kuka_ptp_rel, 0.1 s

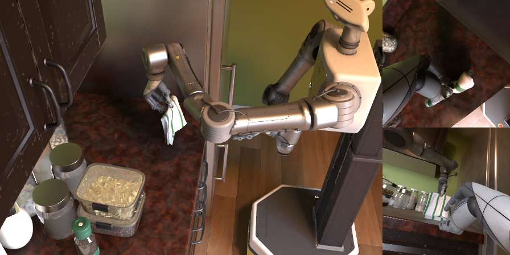R joints 23 10 -88 109 -77 -92 100, 412 104 962, 86 28 -43, 49 -22 85, 15, tips 15 29 134, 16 73 136, 7 47 80, -11 43 71. L joints 81 37 -59 82 86 -101 52, 670 100 1061, -59 8 -80, -79 11 60, 0, tips 17 -41 134, 26 -53 135, 6 -53 136, -11 -51 132. Torso joints 733. Camera 415 1296 2099, 10 -72 -69, -99 -14 1

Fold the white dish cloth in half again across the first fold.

R: GRIP(15.3)
L: PTP_REL {A1 0.53, A2 2.22, A3 -0.93, A4 4.06, A5 1.95, A6 0.71, A7 2.38}
